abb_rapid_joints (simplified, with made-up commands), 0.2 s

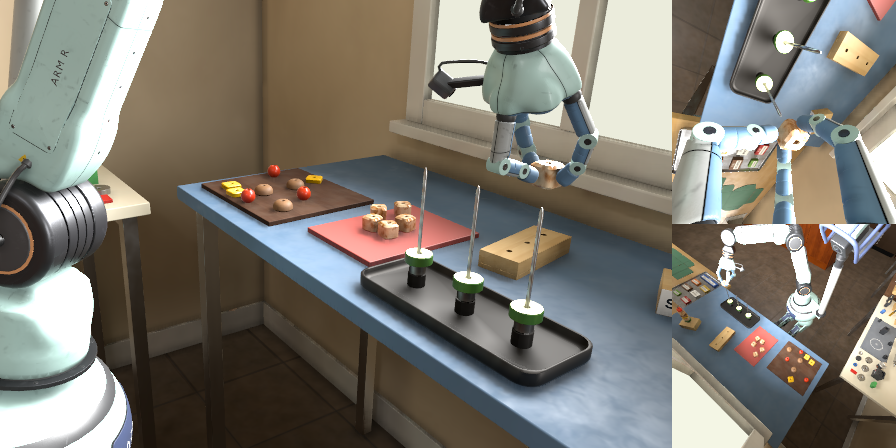R joints 28 7 83 23 65 -53, 504 -171 227, 36 12 -93, 87 31 38, 27, tips 0 -16 133, 21 13 148, -20 11 147. Torso joints 144. Base. Camera 108 -740 405, 26 90 -35, 96 -27 3
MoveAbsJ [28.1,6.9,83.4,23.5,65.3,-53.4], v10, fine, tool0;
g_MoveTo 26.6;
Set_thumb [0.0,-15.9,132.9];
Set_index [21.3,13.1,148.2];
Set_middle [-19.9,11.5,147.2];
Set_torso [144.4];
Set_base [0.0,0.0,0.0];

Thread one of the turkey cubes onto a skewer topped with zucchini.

MoveAbsJ [28.1,7.1,85.7,23.9,63.0,-54.5], v80, fine, tool0;
g_MoveTo 11.4;
Set_thumb [0.0,-16.0,132.9];
Set_index [14.1,12.2,146.3];
Set_middle [-12.9,10.9,145.2];
